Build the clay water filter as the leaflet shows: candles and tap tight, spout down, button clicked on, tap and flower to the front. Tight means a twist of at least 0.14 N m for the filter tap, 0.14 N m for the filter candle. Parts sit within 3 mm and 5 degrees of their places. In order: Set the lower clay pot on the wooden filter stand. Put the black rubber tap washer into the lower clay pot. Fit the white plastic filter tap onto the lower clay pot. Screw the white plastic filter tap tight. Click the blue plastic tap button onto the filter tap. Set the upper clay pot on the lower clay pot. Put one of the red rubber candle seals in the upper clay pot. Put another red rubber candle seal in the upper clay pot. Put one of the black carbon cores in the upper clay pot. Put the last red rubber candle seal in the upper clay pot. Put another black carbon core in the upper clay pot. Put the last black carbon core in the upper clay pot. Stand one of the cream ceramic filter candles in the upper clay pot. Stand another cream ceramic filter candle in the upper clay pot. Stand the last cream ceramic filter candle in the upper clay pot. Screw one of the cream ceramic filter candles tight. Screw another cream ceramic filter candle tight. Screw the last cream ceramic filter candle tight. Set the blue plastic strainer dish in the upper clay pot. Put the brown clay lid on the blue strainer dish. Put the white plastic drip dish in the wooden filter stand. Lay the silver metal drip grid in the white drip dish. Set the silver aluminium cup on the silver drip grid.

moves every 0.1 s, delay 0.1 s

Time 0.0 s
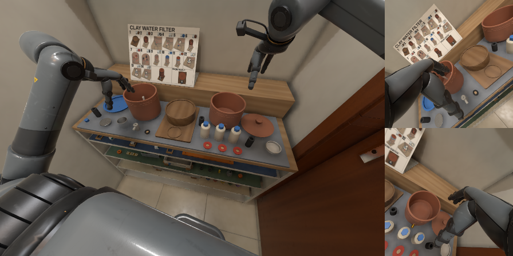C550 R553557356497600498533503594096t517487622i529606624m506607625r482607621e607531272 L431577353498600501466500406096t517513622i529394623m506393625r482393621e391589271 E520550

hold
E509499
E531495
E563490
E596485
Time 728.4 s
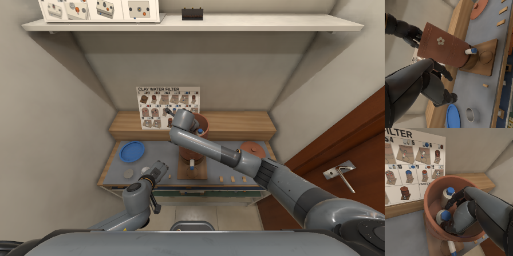C550 R491637358465593506565519574020t518521624i526570625m506544575r487540566e565605288 L461656308468588535443511419020t517479624i526428625m506456574r487460566e392598219 E500550

hold
Rt499500500
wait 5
Rt500501500
Rt500502500
hold
Rt500502500
hold
R500500500
Rt500502499
hold
Rt499502499
hold
hold
hold
hold
R500498500t501501500
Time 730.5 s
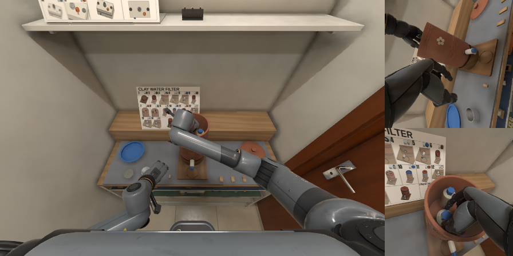C550 R491637358465593507565519574017t516523623i526569625m506544575r487540566e565605288 L461657308468588535443511419020t517479624i526428625m506456574r487460566e392598219 E500550

R500497500
R500494500
R501491500501500501500i500501500
R500489500502501503500
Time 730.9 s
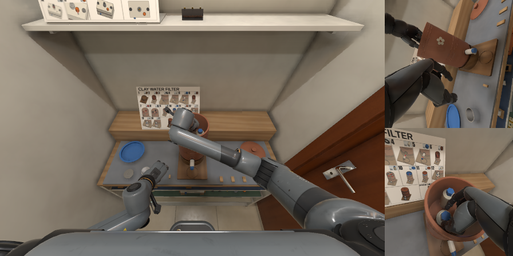C550 R491634358464593507565519574016t517524623i526570625m506544575r487540566e566604288 L461657308468588535443511419020t517479624i526428625m506456574r487460566e392598219 E500550

R500488499503501505500t500498501i500502500
R500488499505501507500
R501489499507501509500t500497500i500502500
R501490499508501511500t500496500i500503500
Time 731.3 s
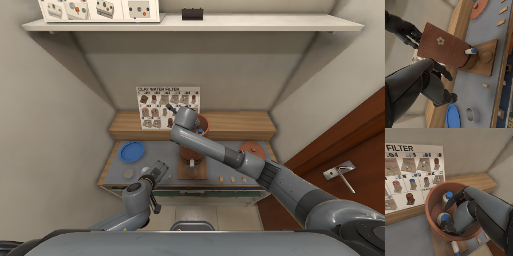C550 R491629358455588514564521574019t517522624i526572625m506544575r487540566e569606286 L461657308468588535443511419020t517479624i526428625m506456574r487460566e392598219 E500550

R501490500508500512500t500499500i500501500
R501491500507497511500t500495500i500504500
R501492500506494509500t500498500i500501500
R501493501505491506500t500493500i501506500e518498494
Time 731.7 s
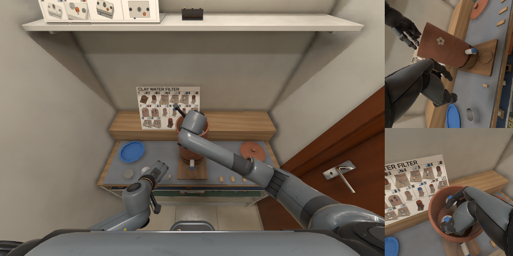C550 R491624358440577521557523579025t517518624i526575625m506544575r487540566e575609280 L461656308468588535443511419020t517479624i526428625m506456574r487460566e392598219 E500550

R500493501504488504500t500499500i500501500e519495498
R501494501503485502500t500494500i500506500
R501495501503485502500t500499500i500501500
R501495501503487502500t500493500i500506500
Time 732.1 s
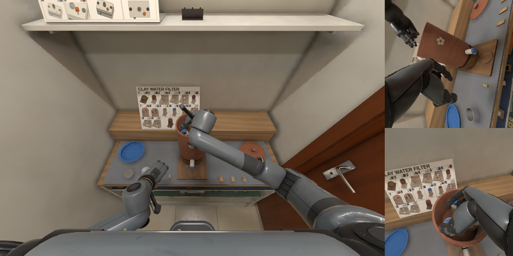C550 R491621358434574512538520590032t517513624i526579625m506544575r487540566e583607279 L461656308468588535443511419020t517479624i526428625m506456574r487460566e392598219 E500550

R501496501502490501500t500499500i500501500
R500497500501493500500t500495500i500505500
R500498500501495500500
hold
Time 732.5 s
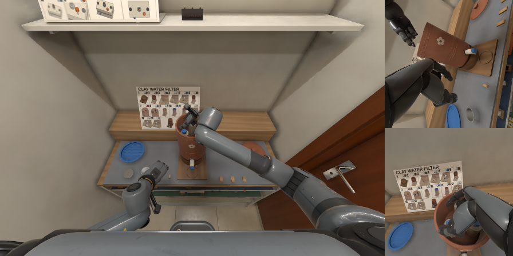C550 R491620358432573505527518595038t517509624i527584625m506544575r487540566e586605280 L461656308468588535443511419020t517479624i526428625m506456574r487460566e392598219 E500550

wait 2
Ri500501500
Rt500497500i500504500m500500504
Rt500491500i501510500m500502520
Rt500485499i502517499m500523541
Rt501483498i502516498m500555543
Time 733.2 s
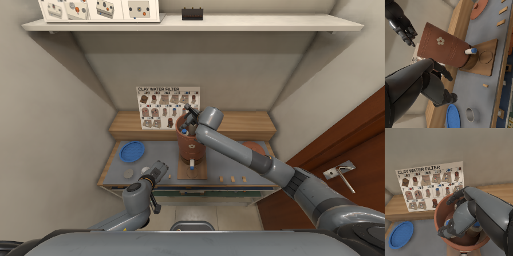C550 R491620358432573505527518595048t516503624i528592626m506544588r487540566e586605280 L461656308468588535443511419020t517479624i526428625m506456574r487460566e392598219 E500550

Rt501487498i501509499m500554529
R500500500i501505499m500541509
Rm500518500
Rm500508499
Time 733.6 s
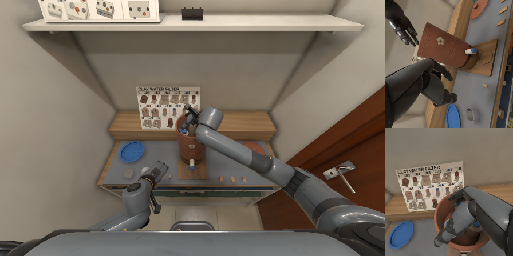C550 R491620358432573505527518595096t517487622i529606624m506602625r487540566e586605280 L461656308468588535443511419020t517479624i526428625m506456574r487460566e392598219 E500550

Rt500502501i500498501m500498500
R500500500500499500500t500508502i499492502m500490500
R500500500501497499500t500511502i499489501m500488500
R500500501501494497500t500513501i499488500m500489499
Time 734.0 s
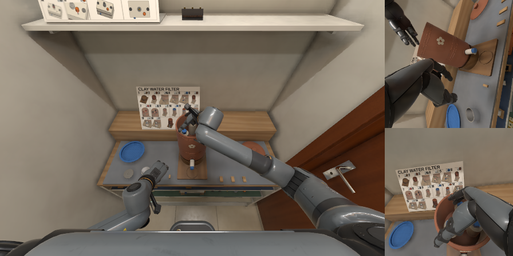C550 R491620358432573504525518595092t517491623i529601625m506599625r487540566e587604280 L461656308468588535443511419020t517479624i526428625m506456574r487460566e392598219 E500550

R500501501501492496500i499490499m500488500
R499501501502489495500i499489500m500488500
R499501500503486494500i499489500m500489500
R500501500504485493500t499503498i499494500m500495500
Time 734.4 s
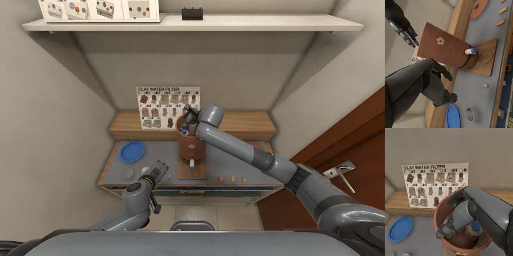C550 R491621358437578497512514598065t518503625i527586625m506585625r487540566e589600283 L461656308468588535443511419020t517479624i526428625m506456574r487460566e392598219 E500550

R499500501504485493500t499508499i500496500m500497500e507484512
R499500501503486493500t499500500i500499500m500499500
R499501501503485493500t500507500i500494499m500495499r500500499
R499503501503485494500t500502500i500499500m500499500r500500501
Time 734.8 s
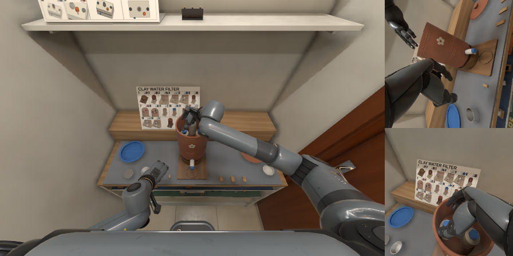C550 R491621358448584488491508599057t516507624i527581625m506580625r487540566e591594288 L461656308468588535443511419020t517479624i526428625m506456574r487460566e392598219 E500550

R499504500503485495500t500504500
R499506500504485496500t500502500i500501501m500501501r500500501
R500508501503486497500t501510499i500496499m500496499r500500498
R500510500502488498500t500502500i500501500m500501500r500500499
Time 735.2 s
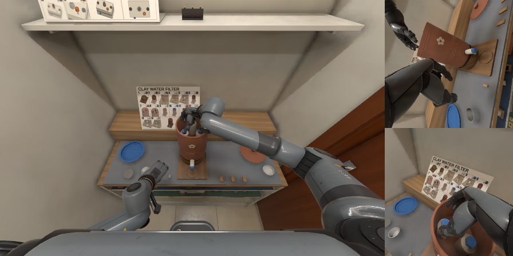C550 R491624359458589482469504595051t517511624i526579625m506579625r487540567e592590291 L461656308468588535443511419020t517479624i526428625m506456574r487460566e392598219 E500550

R499512500502490499500t500501500r500500501
R499513501502493499500r500500501
R499514500501496499500i500501500
R500514499
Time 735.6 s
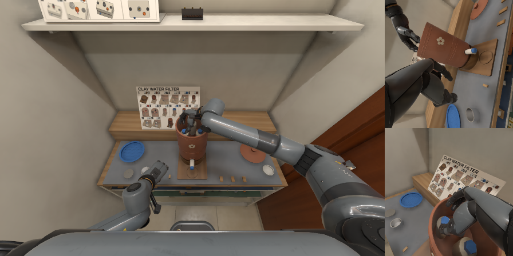C550 R491630359462590479456502590049t517514624i527580625m506580625r487540567e592589291 L461656308468588535443511419020t517479624i526428625m506456574r487460566e392598219 E500550

R500513499
R500511500
R500509500
R501507500
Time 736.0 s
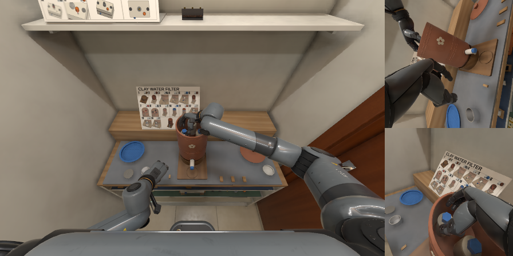C550 R491635359462590479455502589050t517514624i527580625m506580625r487540567e591591290 L461656308468588535443511419020t517479624i526428625m506456574r487460566e392598219 E500550

R501504500
R500502500
hold
hold
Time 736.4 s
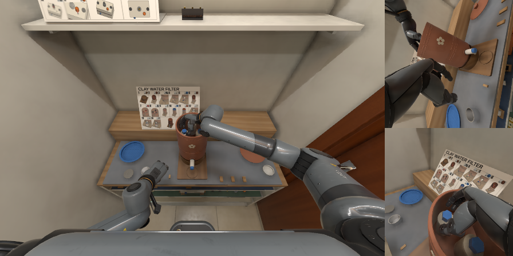C550 R491637359462590479456502590050t517514624i527580625m506580625r487540567e591592290 L461656308468588535443511419020t517479624i526428625m506456574r487460566e392598219 E500550

hold
R500501500t500498500i500502500m500502500
R501504499
R501506499t500498500
R500508500
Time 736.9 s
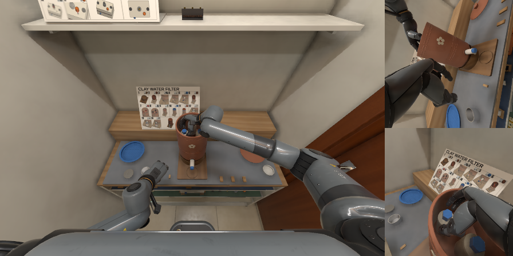C550 R491638358462590479456502590053t517512624i527582625m506582625r487540567e591592290 L461656308468588535443511419020t517479624i526428625m506456574r487460566e392598219 E500550

R500508500
R500508500
R500507500
R500505500
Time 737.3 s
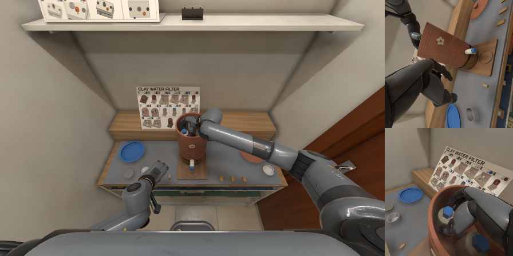C550 R491642359463590479455502590053t517512624i527582625m506582625r487540567e590594289 L461656308468588535443511419020t517479624i526428625m506456574r487460566e392598219 E500550

R500502500
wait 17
Rt500504500i500496500m500496500
Rt500505500i500495500m500495500
Rt500505500m500495500
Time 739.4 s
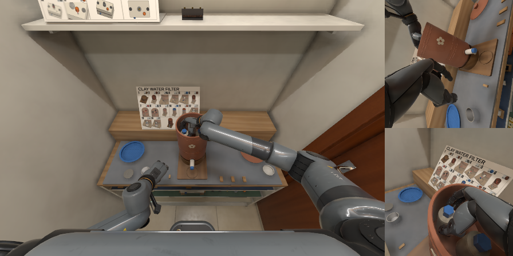C550 R491642359462590479456502590050t517513624i527580625m506580625r487540567e590594289 L461656308468588535443511419020t517479624i526428625m506456574r487460566e392598219 E500550

Rt500504500i500495500m500495500
Rt500499500i500495500m500495500
Ri500495500m500495500
Rt500506499i500498499m500498499
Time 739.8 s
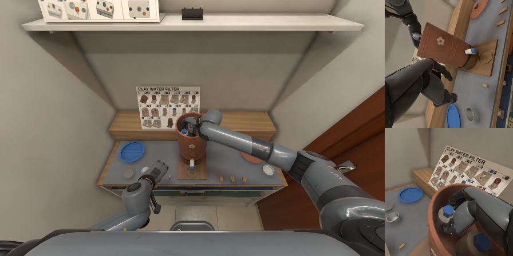C550 R491642359462590479456502590043t517515624i526576625m506575625r487540567e590594289 L461656308468588535443511419020t517479624i526428625m506456574r487460566e392598219 E500550

Rt501518497i500494499m500495498r500500497
R500500499500501500500t502527494i499490498m500491497
R500500500500503500500t502527494i499488498m500489497r500500497
R500500500500506500500t503527494i499486498m500487497r500500497e500503497
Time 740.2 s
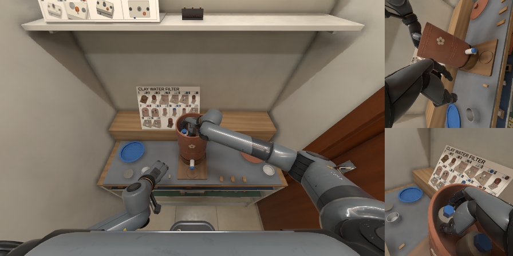C550 R491642359462590480457502590040t516518623i526575624m506574624r487540564e589595289 L461656308468588535443511419020t517479624i526428625m506456574r487460566e392598219 E500550

R500500500500507500500t503526494r500500497
R500500500500506500500i499486497m500487496r500500497
Rt505526494r500500497
hold
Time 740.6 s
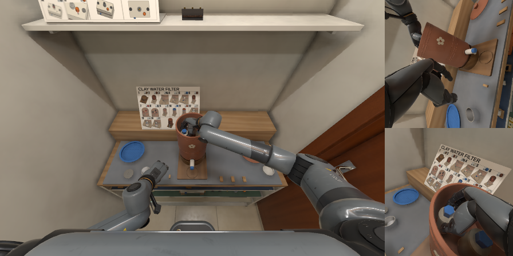C550 R491642358461590483465502593039t514518623i526574625m506573625r487540561e589596287 L461656308468588535443511419020t517479624i526428625m506456574r487460566e392598219 E500550

Rt506526494r500501497
hold
hold
Rt507526494r500501499
R500501501
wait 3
